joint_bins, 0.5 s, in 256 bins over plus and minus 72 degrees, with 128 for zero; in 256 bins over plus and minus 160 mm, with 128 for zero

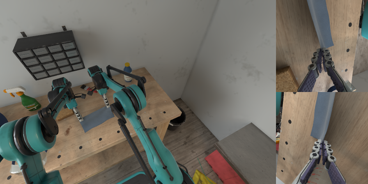R joints -11 54 112 1 109 -89, 625 -62 67, -33 -5 -94, 93 16 -34, 2. L joints -3 47 119 5 109 -76, 592 128 67, -34 -6 -94, -93 -16 34, 2. Torso joints 159. Camera 50 -33 786, 61 -29 -74, -42 -91 0

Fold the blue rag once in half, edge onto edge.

128 140 123 128 128 128 0 129 138 125 127 128 127 1 128
